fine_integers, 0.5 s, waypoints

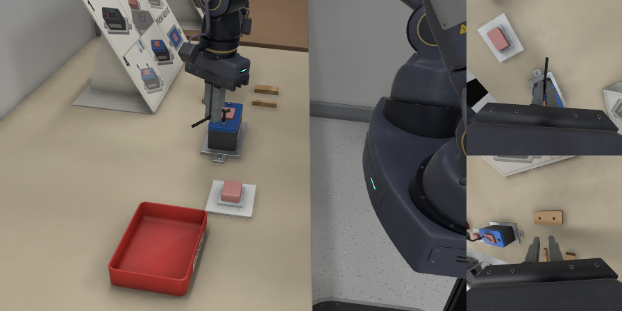R 487 -299 78, 0 42 -91, 0 -91 -42, 18. L 480 -14 97, 4 0 -100, 85 -52 3, 4. Base. Camera 376 771 521, 6 -84 -54, -99 -12 6
48705,-29917,7797,-27034,60,-56,1805,47988,-1362,9703,27277,15279,515,383,0,0,0

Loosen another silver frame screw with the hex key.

48719,-29926,7785,-27035,62,-55,1805,46841,-828,9837,24079,20251,598,0,6,-5,4
